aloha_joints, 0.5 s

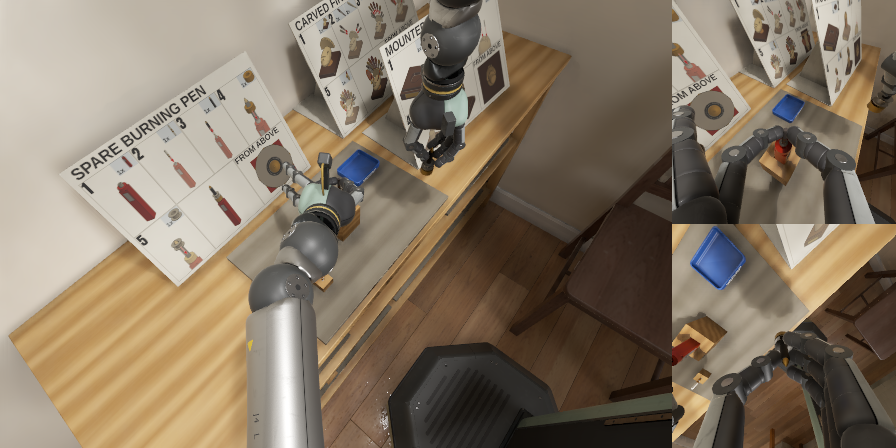R joints 100 32 -119 111 -69 1 -64, 459 -174 196, -4 -5 -100, -63 -77 7, 7, tips 0 -12 145, 23 8 146, 0 12 147, -23 9 146. L joints 25 35 -49 102 -30 -17 131, 558 -18 177, 46 -74 -49, -86 -51 -3, 2, tips 0 12 145, 23 -97 134, 0 -8 147, -23 -97 134. Torso joints 874. Base. Camera 266 284 717, 37 -37 -85, -75 -66 -5
[0.430, 0.608, -0.847, 1.788, -0.532, -0.291, 2.282, 0.01, 0.000, 0.012, 0.145, 0.023, -0.097, 0.134, 0.000, -0.008, 0.147, -0.023, -0.097, 0.134, 1.742, 0.558, -2.076, 1.932, -1.196, 0.019, -1.119, 0.05, 0.000, -0.012, 0.145, 0.023, 0.008, 0.146, 0.000, 0.012, 0.147, -0.023, 0.009, 0.146, 0.874, 0.000, 0.000, 0.000]

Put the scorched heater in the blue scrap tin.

[0.448, 0.618, -0.829, 1.831, -0.568, -0.317, 2.327, 0.00, 0.000, 0.006, 0.143, 0.023, -0.091, 0.139, 0.000, -0.001, 0.143, -0.023, -0.092, 0.138, 1.743, 0.558, -2.076, 1.932, -1.196, 0.019, -1.119, 0.00, 0.000, -0.008, 0.144, 0.023, 0.009, 0.146, 0.000, 0.008, 0.146, -0.023, 0.009, 0.146, 0.874, 0.000, 0.000, 0.000]
